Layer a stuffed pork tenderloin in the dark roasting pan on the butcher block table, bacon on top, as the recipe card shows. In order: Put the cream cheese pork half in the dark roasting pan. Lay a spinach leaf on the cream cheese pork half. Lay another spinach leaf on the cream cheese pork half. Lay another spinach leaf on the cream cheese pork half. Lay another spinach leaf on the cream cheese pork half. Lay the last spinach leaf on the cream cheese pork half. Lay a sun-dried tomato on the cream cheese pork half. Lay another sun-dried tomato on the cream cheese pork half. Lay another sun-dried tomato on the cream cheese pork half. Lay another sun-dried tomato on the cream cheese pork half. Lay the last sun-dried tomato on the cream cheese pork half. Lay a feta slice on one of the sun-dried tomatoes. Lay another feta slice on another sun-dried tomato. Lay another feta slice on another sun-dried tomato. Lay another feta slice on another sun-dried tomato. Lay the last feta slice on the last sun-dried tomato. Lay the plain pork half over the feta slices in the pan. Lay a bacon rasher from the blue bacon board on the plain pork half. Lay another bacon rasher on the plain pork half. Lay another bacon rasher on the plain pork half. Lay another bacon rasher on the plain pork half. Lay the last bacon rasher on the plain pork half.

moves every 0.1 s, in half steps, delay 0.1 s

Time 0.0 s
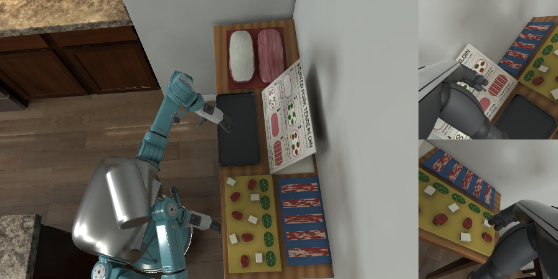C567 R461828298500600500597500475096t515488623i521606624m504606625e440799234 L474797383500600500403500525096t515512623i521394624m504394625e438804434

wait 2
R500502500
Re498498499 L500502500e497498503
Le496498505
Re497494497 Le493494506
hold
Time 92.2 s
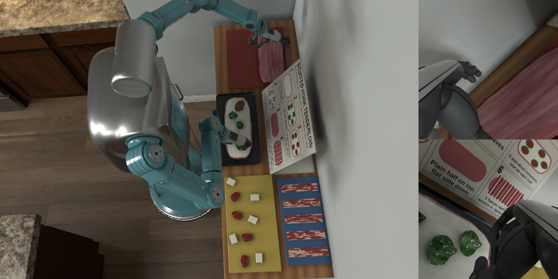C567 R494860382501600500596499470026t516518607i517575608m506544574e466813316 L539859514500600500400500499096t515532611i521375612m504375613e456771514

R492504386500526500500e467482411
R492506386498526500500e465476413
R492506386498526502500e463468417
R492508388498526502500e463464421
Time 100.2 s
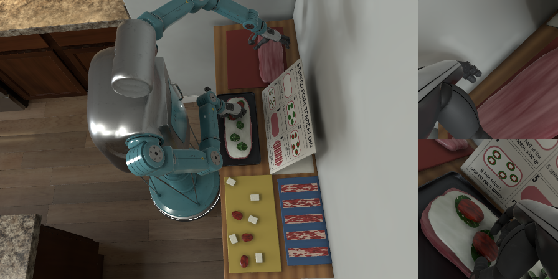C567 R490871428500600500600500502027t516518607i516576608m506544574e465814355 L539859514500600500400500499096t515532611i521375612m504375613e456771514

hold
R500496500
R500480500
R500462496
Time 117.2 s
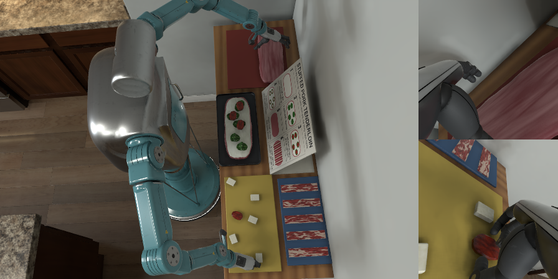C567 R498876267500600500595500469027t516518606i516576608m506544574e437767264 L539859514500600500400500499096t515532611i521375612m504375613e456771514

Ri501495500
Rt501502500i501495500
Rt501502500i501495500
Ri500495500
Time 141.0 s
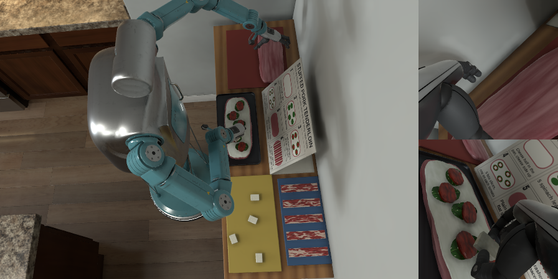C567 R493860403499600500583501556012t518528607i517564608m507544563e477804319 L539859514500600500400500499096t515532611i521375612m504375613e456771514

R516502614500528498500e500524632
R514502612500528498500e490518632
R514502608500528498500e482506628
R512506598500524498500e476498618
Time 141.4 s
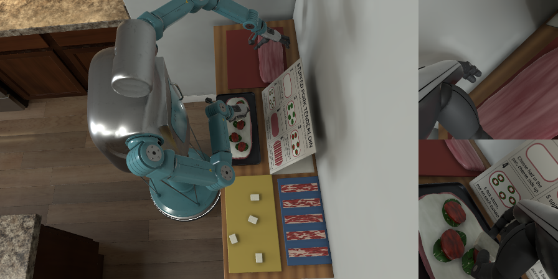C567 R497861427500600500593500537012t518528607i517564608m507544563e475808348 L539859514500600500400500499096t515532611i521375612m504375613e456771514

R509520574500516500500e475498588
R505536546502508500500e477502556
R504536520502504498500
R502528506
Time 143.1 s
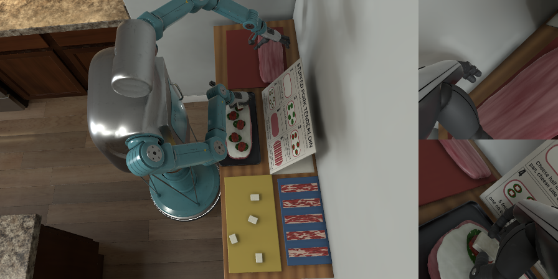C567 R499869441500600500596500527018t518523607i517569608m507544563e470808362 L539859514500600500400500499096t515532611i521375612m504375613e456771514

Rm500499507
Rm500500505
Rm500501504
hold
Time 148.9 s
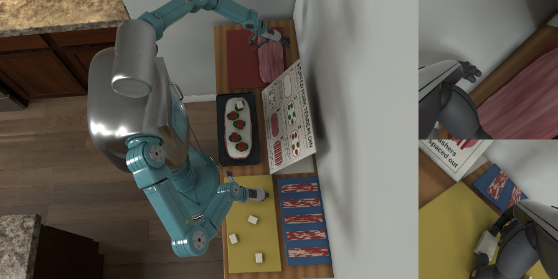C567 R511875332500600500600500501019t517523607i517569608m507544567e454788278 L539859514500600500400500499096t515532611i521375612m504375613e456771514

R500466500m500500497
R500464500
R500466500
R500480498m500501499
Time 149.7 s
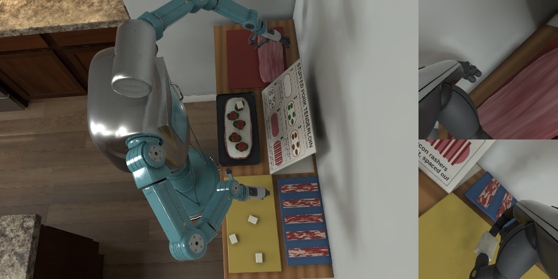C567 R511866332500600500600500501019t517523607i517569608m507545563e453784275 L539859514500600500400500499096t515532611i521375612m504375613e456771514

R496496522
R491490544
R487486568
R483482584e531532538
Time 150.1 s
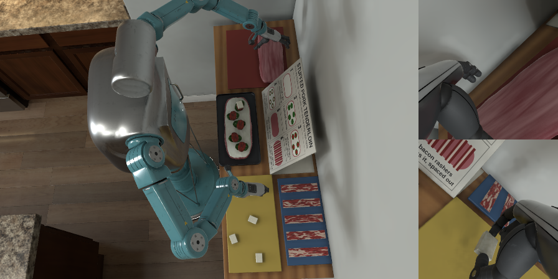C567 R510865336500600500600500501019t517523607i517569608m507545563e455786277 L539859514500600500400500499096t515532611i521375612m504375613e456771514

R479482596e537540551
R478484604e539548563
R476490608e537552573
R478492608e535550581
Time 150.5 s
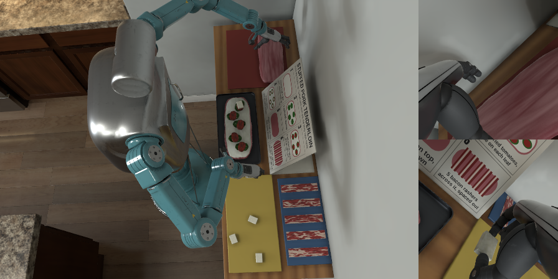C567 R506862356500600500600500501019t517523607i517569608m507545563e462795287 L539859514500600500400500499096t515532611i521375612m504375613e456771514

R476496608e531550588
R474498608500498500500e525546592
R474500606e521542596
R474500606e514536600
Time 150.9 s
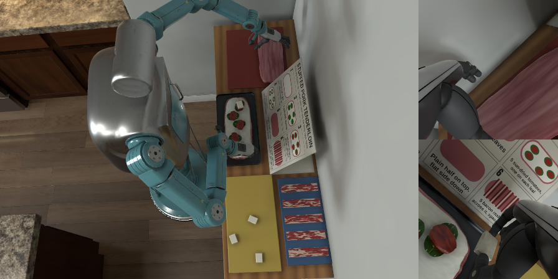C567 R500860382500600500600500502019t517523607i517569608m507545563e470807311 L539859514500600500400500499096t515532611i521375612m504375613e456771514

R476500608e510528604
R478500608e504522606
R478502608e500516606
R476502608e494512606
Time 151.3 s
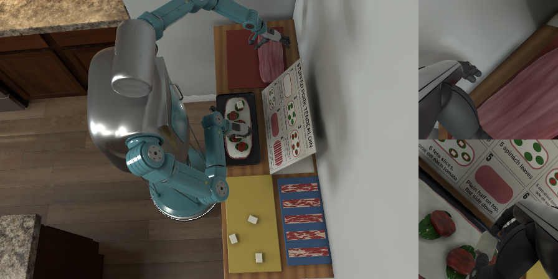C567 R496861402500600500600500502019t517523607i517569608m507545563e471812328 L539859514500600500400500499096t515532611i521375612m504375613e456771514

R478502602e488504600
R479506590e485500588
R483520566
R489536540502498500500
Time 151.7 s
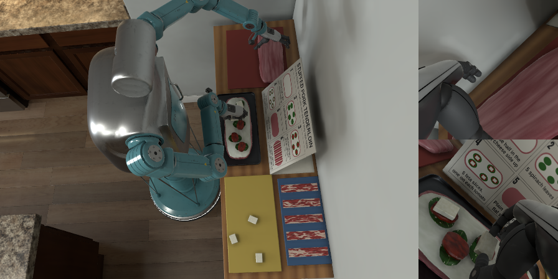C567 R491861423500600499600500502019t517523607i517569608m507545563e469813349 L539859514500600500400500499096t515532611i521375612m504375613e456771514

R496534516
R498524504
R500512502
R500504500
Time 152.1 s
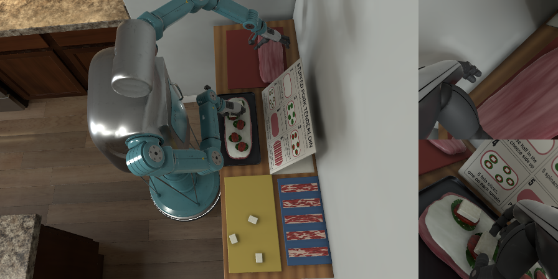C567 R490868428500600500600500502019t517523607i517569608m507545563e466814354 L539859514500600500400500499096t515532611i521375612m504375613e456771514

hold
hold
Rt500504498i500495498
Rt500501500i500498500
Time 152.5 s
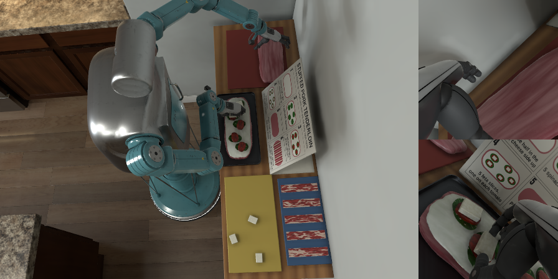C567 R490868428500600500600500502019t517523607i517569608m507545563e466814354 L539859514500600500400500499096t515532611i521375612m504375613e456771514

Rt500499500i500501500
Rt500498500
Rt499497500i500502500
Rt500497500i500502500
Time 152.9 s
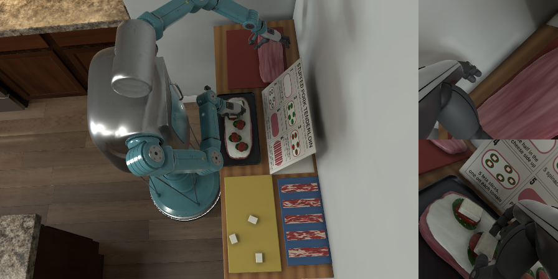C567 R490868428500600500600500502022t517521607i517571608m507545563e466814354 L539859514500600500400500499096t515532611i521375612m504375613e456771514

Rt499495500i500506499m500500502
Rt499497500i499505500m500499506
Ri499504500m500498507
Rm500499507
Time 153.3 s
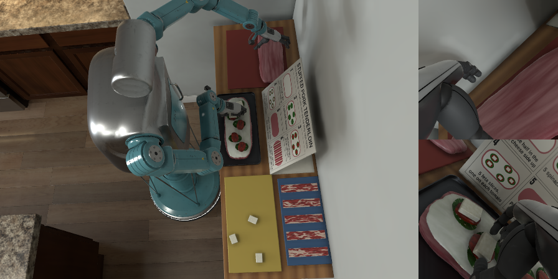C567 R490868428500600500600500502028t516517607i516576608m507543568e466814354 L539859514500600500400500499096t515532611i521375612m504375613e456771514

Rm500500505
Rm500501504
R500498500
R500480498
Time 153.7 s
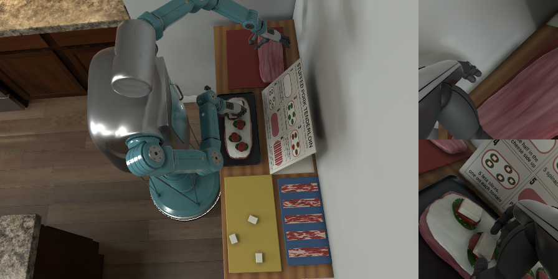C567 R490868428500600500600500502029t516517607i516577608m507544574e466814354 L539859514500600500400500499096t515532611i521375612m504375613e456771514

R502460490
R505456464500504500500
R511466434498508500500e519498444
R515482408498510500500e517498422
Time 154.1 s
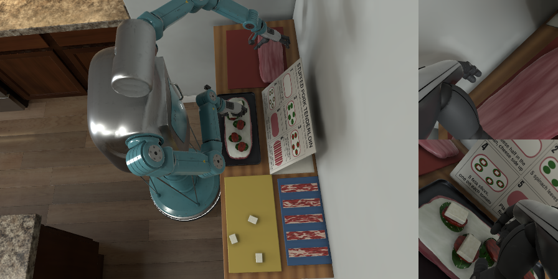C567 R491860421500600500600500500029t516517607i516577608m507544574e469814347 L539859514500600500400500499096t515532611i521375612m504375613e456771514

R518494394500512500500e509500406
R518500388500512500500e502498400
R516500388500514500500e496494400
R516500388498514502500e490488400
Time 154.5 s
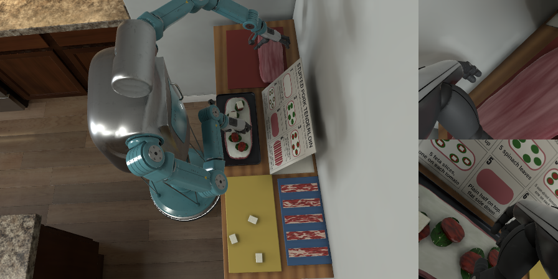C567 R495859398501600501600499491029t516517607i516577608m507544574e469813326 L539859514500600500400500499096t515532611i521375612m504375613e456771514

R516502386498512502500e486482400
R516502386498512500500e484474400
R516502388500512500500e479468404
R518500390500512500500e473462408
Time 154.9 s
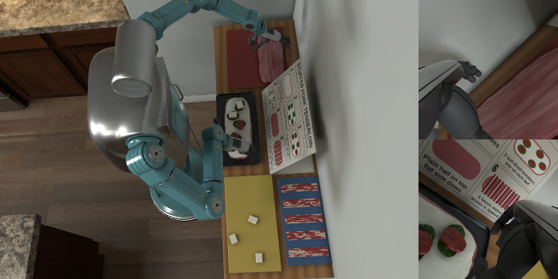C567 R498859374500600500598500482029t516517607i516577608m507544574e466808305 L539859514500600500400500499096t515532611i521375612m504375613e456771514

R518500388500514500500e471458412
R518502388500514500500e469452416
R516504388498512500500e465448421
R516504388498512500500e463444427
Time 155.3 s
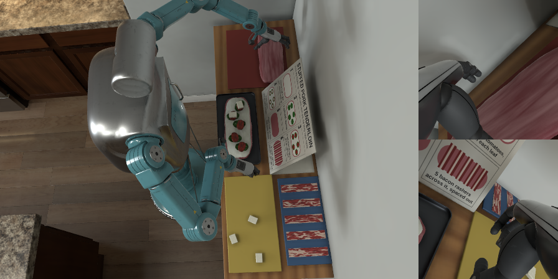C567 R502860350500600500596500473029t516517607i516577608m507544574e459798287 L539859514500600500400500499096t515532611i521375612m504375613e456771514

R516506388500512500500
R516508388500512500500
R516508390500512500500
R516508398500512500500
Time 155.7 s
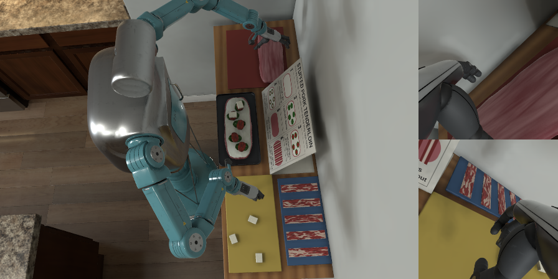C567 R505861326500600500593500464029t516517607i516577608m507544574e450785274 L539859514500600500400500499096t515532611i521375612m504375613e456771514

R513508406500512500500
R511506424500510500500
R509504442500506500500
R504502468
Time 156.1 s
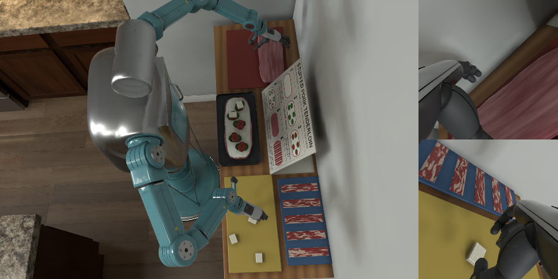C567 R507863310500600500591500458029t516517607i516577608m507544574e446778269 L539859514500600500400500499096t515532611i521375612m504375613e456771514

hold
R500500500
hold
R500504500
R500520500
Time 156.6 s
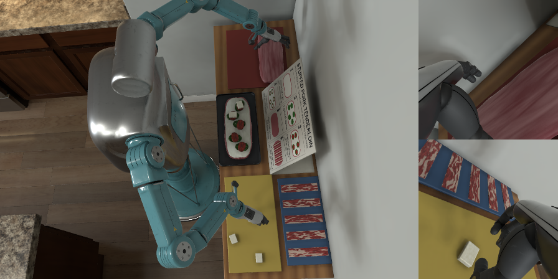C567 R507863308500600500591500458029t516517607i516577608m507544574e445777269 L539859514500600500400500499096t515532611i521375612m504375613e456771514

R500538502
R500548502500498500500
R500550500e510522512
R498540498
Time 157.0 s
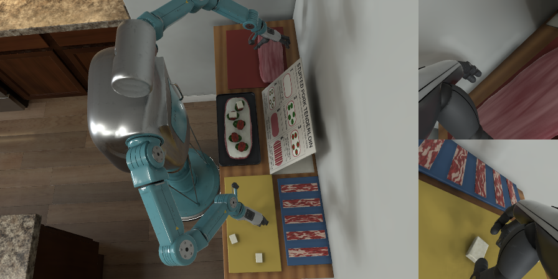C567 R507871308500600500591501459029t516517607i516577608m507544574e446781271 L539859514500600500400500499096t515532611i521375612m504375613e456771514

R500526500
R500514500
hold
hold
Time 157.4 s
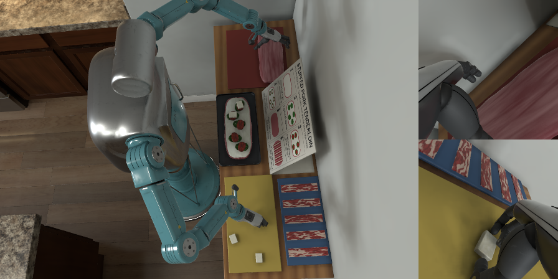C567 R507876308500600500591500459029t516517607i516577608m507544574e447784272 L539859514500600500400500499096t515532611i521375612m504375613e456771514

hold
Rt501506500i500495500
hold
Rt501505499i501495499
Ri501495500
Ri500495500
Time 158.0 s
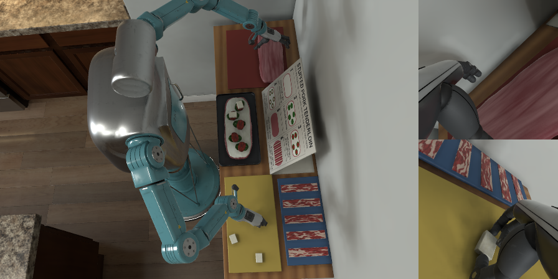C567 R507876308500600500591500459021t517522607i517572608m507544574e447784272 L539859514500600500400500499096t515532611i521375612m504375613e456771514

Rt500497500i500499500
Rt500500499i500499499m500500499
Rt500504499i501497498m500500497
hold
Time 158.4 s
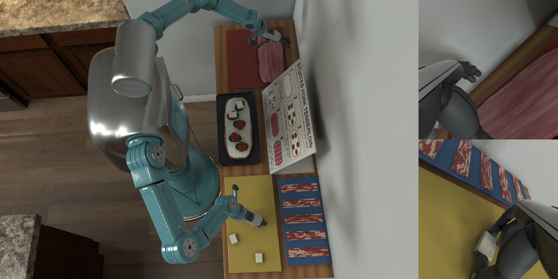C567 R507876308500600500591500459021t517521606i517570608m507544573e447784272 L539859514500600500400500499096t515532611i521375612m504375613e456771514

Rt501506499i501494498m500500497
Rm500500497
Rm500500497
R500496500t500505499m500500497
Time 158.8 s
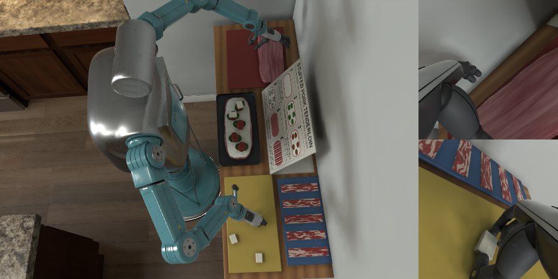C567 R507876308500600500591500459019t517523606i517569607m507544569e447784272 L539859514500600500400500499096t515532611i521375612m504375613e456771514

R500488500m500500497
R500478500
R502470500m500500497
R502466500
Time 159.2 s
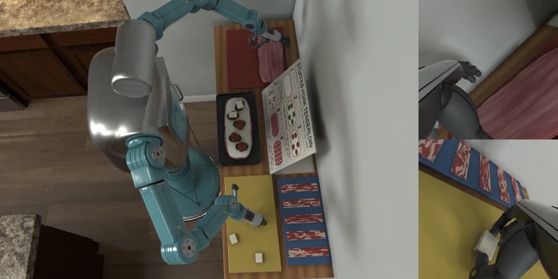C567 R507873308500600500591500459019t517523607i517570607m507544566e447782271 L539859514500600500400500499096t515532611i521375612m504375613e456771514

R500464500
R500472500m500501498
R500486500
hold
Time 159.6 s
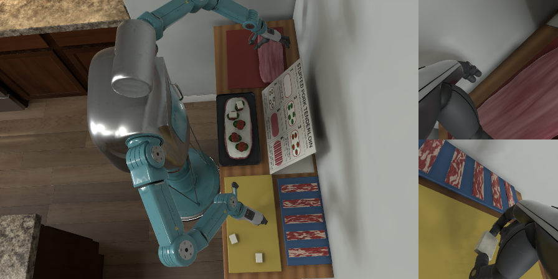C567 R508866308500600500591500459019t517523607i517570607m507545563e446779270 L539859514500600500400500499096t515532611i521375612m504375613e456771514

hold
hold
R498496522500496500500
R495490546500494500500
R495484570498492500500
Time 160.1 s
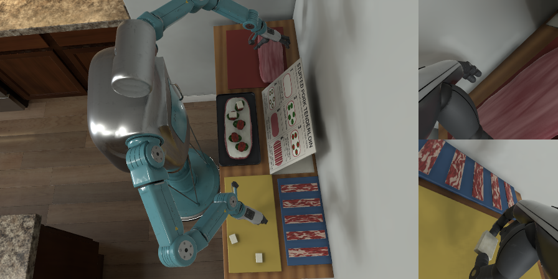C567 R507865311500600500592500460020t517523607i517570607m507545562e447780271 L539859514500600500400500499096t515532611i521375612m504375613e456771514

R493482584500490500500
R493482596500488500500
R490484604500488500500e537544541
R490488608500488500500
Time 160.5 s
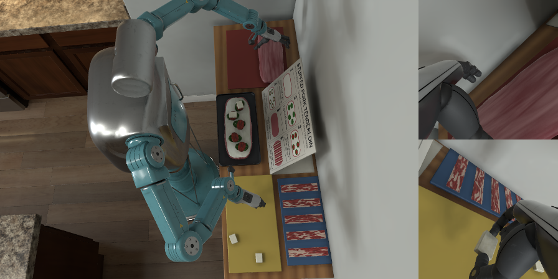C567 R506862327500600500594500466020t517523607i517570607m507545562e451786275 L539859514500600500400500499096t515532611i521375612m504375613e456771514

R490492608500486500500
R490498606500486500500
R490498606500488500500e539550571
R492500608500488500500e539544579
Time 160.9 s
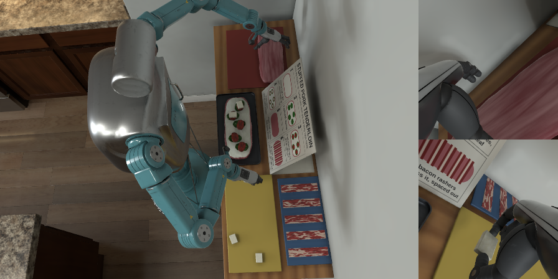C567 R504860353500600500597500477020t517523607i517570607m507545562e461800291 L539859514500600500400500499096t515532611i521375612m504375613e456771514

R492500610500486500500e535542583
R490500610500486500500e531538584
R488502606500488500500e527532586
R490502606502488500500e523526590
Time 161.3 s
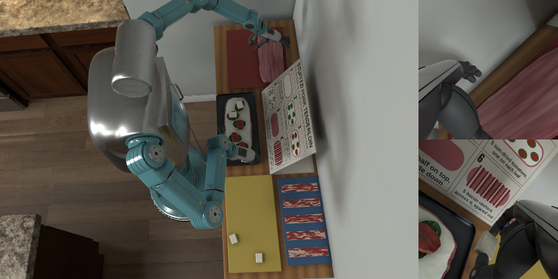C567 R502860376500600499599500486020t517523607i517570607m507545562e468808309 L539859514500600500400500499096t515532611i521375612m504375613e456771514

R492502610502486500500e519522592
R490502610500486500500e515516594
R488500606500488500500e511510594
R488502600502488500500e507506586
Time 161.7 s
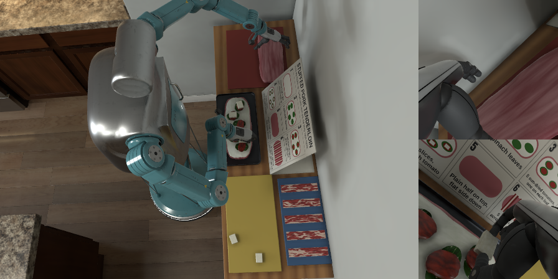C567 R500861399500600499600500495020t517523607i517570607m507545562e471812329 L539859514500600500400500499096t515532611i521375612m504375613e456771514

R491508588502488500500e501504576
R493522564e495506556
R495534538
R496534516500498500500
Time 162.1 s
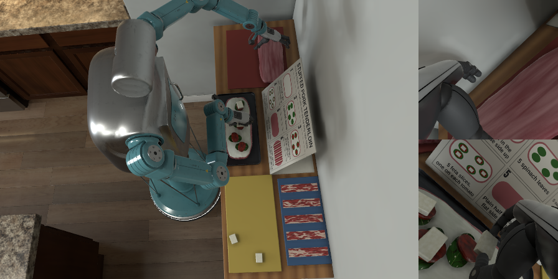C567 R498864415500600500600500502020t517523607i517570607m507545562e470813342 L539860514500600500400500499096t515532611i521375612m504375613e456771514

R498524504
R500512500
hold
hold
